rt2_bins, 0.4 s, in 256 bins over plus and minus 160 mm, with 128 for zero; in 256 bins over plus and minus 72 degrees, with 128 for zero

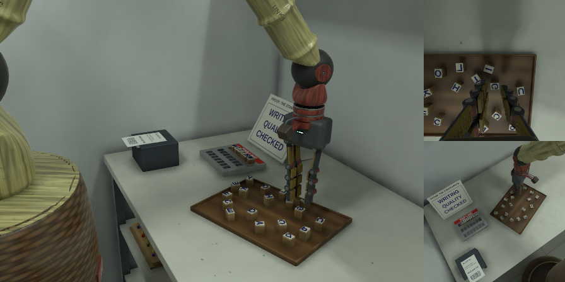R 633 141 68, 0 0 -100, 65 -76 0, 24. Base. Camera 330 -682 531, 11 92 -37, 99 -13 0

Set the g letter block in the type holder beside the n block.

0 128 128 121 128 128 128 208 128 128 128
